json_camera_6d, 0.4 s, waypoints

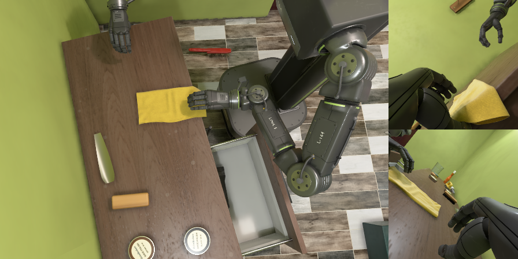R -223 -281 933, 4 66 75, 9 75 -66, 30, tips 13 18 105, 17 61 105, 4 60 105, -11 61 102, -23 63 92. L 8 -97 943, -73 17 66, 68 15 71, 50, tips 13 -8 105, 18 -71 105, 3 -70 106, -11 -71 102, -23 -73 92. Camera 1719, 1 -22 -98
{"right": {"position": [-0.223, -0.281, 0.933], "rotation": [0.995, -0.095, 0.036, 0.095, 0.746, -0.660], "gripper": 0.030, "thumb": [0.013, 0.018, 0.105], "index": [0.017, 0.061, 0.105], "middle": [0.004, 0.060, 0.105], "ring": [-0.011, 0.061, 0.102], "little": [-0.023, 0.063, 0.092]}, "left": {"position": [0.008, -0.097, 0.943], "rotation": [-0.026, -0.974, 0.223, 0.685, 0.146, 0.714], "gripper": 0.050, "thumb": [0.013, -0.008, 0.105], "index": [0.018, -0.071, 0.105], "middle": [0.003, -0.070, 0.106], "ring": [-0.011, -0.071, 0.102], "little": [-0.023, -0.073, 0.092]}}

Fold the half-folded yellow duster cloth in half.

{"right": {"position": [-0.223, -0.281, 0.933], "rotation": [0.995, -0.095, 0.036, 0.095, 0.746, -0.659], "gripper": 0.030, "thumb": [0.013, 0.018, 0.105], "index": [0.017, 0.061, 0.105], "middle": [0.004, 0.060, 0.105], "ring": [-0.011, 0.061, 0.102], "little": [-0.023, 0.063, 0.092]}, "left": {"position": [0.009, -0.099, 0.937], "rotation": [-0.017, -0.977, 0.214, 0.685, 0.145, 0.714], "gripper": 0.045, "thumb": [0.013, -0.013, 0.105], "index": [0.018, -0.069, 0.105], "middle": [0.003, -0.069, 0.106], "ring": [-0.011, -0.066, 0.102], "little": [-0.023, -0.068, 0.092]}}
